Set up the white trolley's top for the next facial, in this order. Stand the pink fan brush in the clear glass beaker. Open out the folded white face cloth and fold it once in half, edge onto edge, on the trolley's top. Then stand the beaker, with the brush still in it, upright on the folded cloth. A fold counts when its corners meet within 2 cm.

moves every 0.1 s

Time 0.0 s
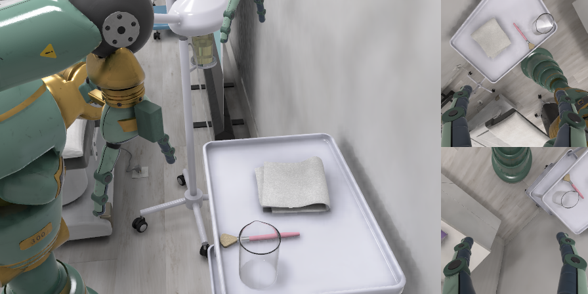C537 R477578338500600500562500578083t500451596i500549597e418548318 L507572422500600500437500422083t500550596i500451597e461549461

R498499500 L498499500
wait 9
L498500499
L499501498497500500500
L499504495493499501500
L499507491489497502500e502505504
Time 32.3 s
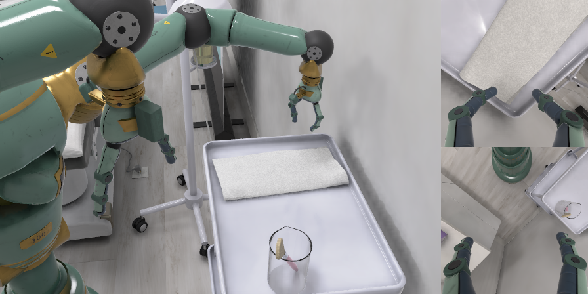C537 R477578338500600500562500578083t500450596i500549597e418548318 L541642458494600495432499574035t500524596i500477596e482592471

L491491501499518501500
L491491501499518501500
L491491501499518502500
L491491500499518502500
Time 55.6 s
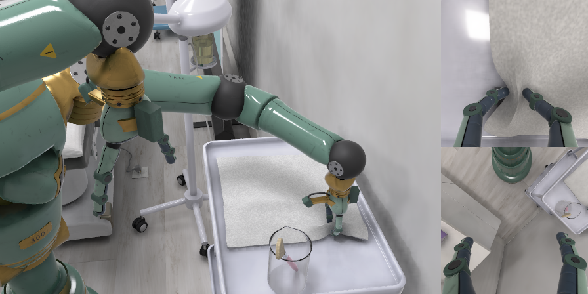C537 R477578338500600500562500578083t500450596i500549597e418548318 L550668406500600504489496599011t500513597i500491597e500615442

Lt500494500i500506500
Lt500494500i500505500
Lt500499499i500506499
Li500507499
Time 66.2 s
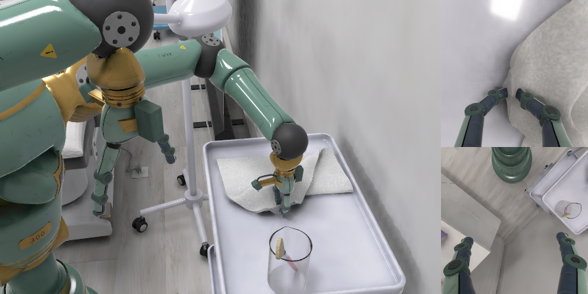C537 R477578338500600500562500578083t500450596i500549597e418548318 L527668421497600506470494595001t500504597i500492596e489605464

L499491500
L498488500
L498490500
hold
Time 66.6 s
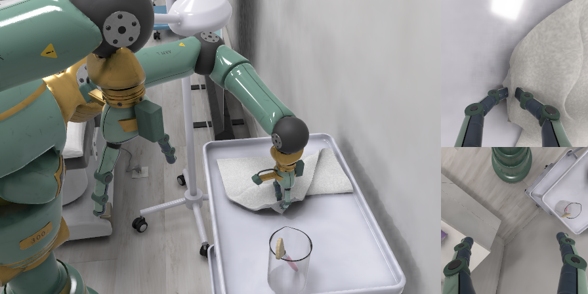C537 R477578338500600500562500578083t500450596i500549597e418548318 L527665421497600506470494595001t500504597i500492597e489603465

hold
hold
L497493502500498499500
L494486506498497498500
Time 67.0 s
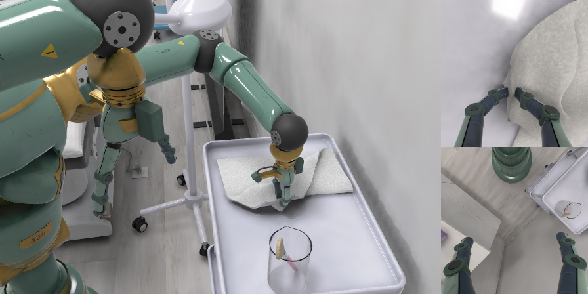C537 R477578338500600500562500578083t500450596i500549597e418548318 L526662422498600505469494595001t500504597i500492597e488602465

L490479512497495498500
L487474517496493498500
L483475523497490498500
L479479529499487499500
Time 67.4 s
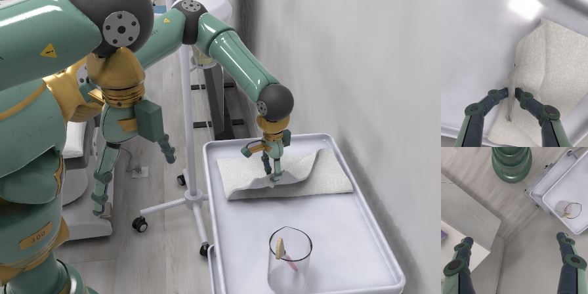C537 R477578338500600500562500578083t500450596i500549597e418548318 L521653430500600501457499590001t500504597i500492597e481590472

L477487533499485500500
L475495536500483500500
L475503535500483500500
L477510533500485500500
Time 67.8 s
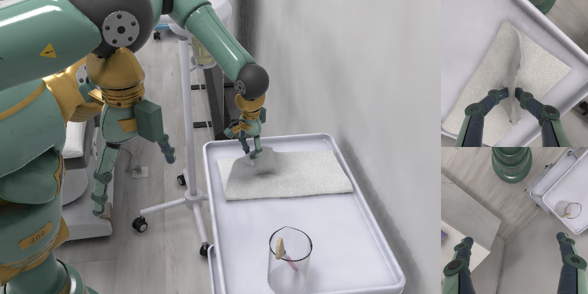C537 R477578338500600500562500578083t500450596i500549597e418548318 L512651444500600500439500579001t500504597i500492597e468576476

L482514526500488500500
L486515519500491500500
L489517514500494500500e498504502
L491519511500496500500
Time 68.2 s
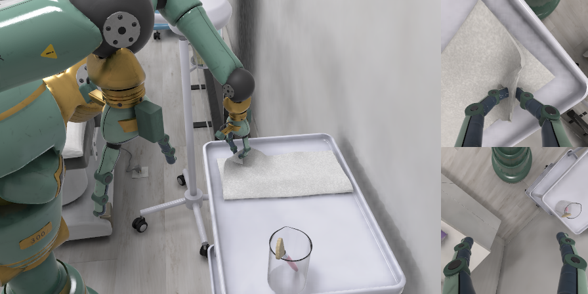C537 R477578338500600500562500578083t500450596i500549597e418548318 L506658453500600500428500569001t500504597i500492597e464574477

L493517509500497500500
L494514507500497500500
hold
L498502500
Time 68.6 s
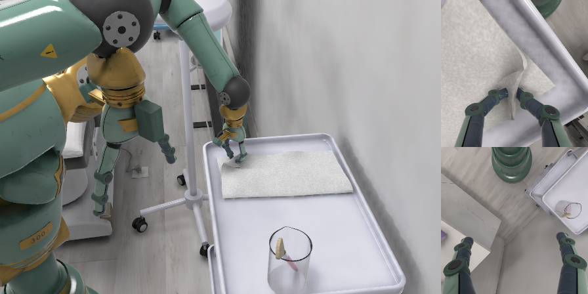C537 R477578338500600500562500578083t500450596i500549597e418548318 L504664456500600500425500566001t500504597i500492597e466576477

hold
L499499500
hold
Li500510496
Lt500498498i500505498
Lt500509500i500494500
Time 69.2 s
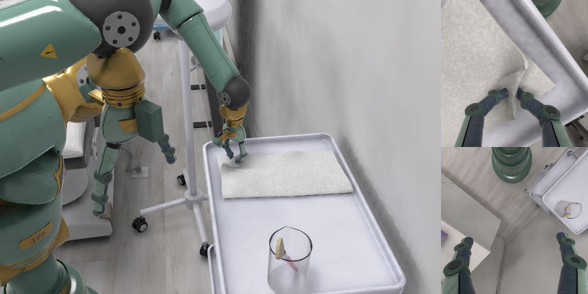C537 R477578338500600500562500578083t500450596i500549597e418548318 L504664456500600500425500566002t500506597i500492596e466576477

Lt500517499i500487500
Lt500517499i500485500
hold
Lt500504500i500495500
